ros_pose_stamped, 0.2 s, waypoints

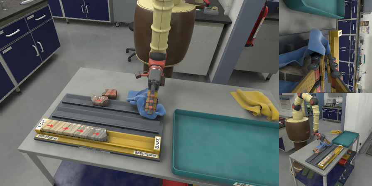R 627 -10 49, 90 -1 -44, 44 -1 90, 2. Base. Camera 1110 5 583, -74 -9 -67, -15 99 3
pose: {position: {x: 0.6271, y: -0.0097, z: 0.0493}, orientation: {x: 0.605, y: 0.593, z: 0.374, w: 0.376}}
gripper: {position: 0.0024}
base: {forward: 0.0000, left: 0.0000, turn_left: 0.000}

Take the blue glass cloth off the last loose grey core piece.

pose: {position: {x: 0.6376, y: -0.0101, z: 0.0459}, orientation: {x: 0.602, y: 0.586, z: 0.379, w: 0.389}}
gripper: {position: 0.0000}
base: {forward: -0.0004, left: -0.0002, turn_left: 0.000}
